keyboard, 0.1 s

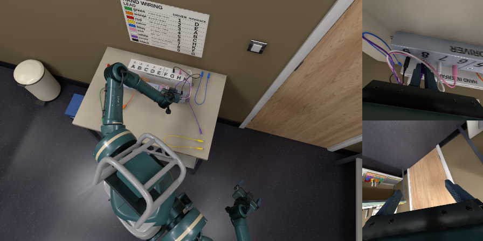R 387 1245 91, 52 71 48, -68 0 73, 110. L -1 1273 671, 24 71 66, -94 0 34, 10. Base. Camera 1344, 3 93 35, 100 -3 0

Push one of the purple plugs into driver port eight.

L> x10
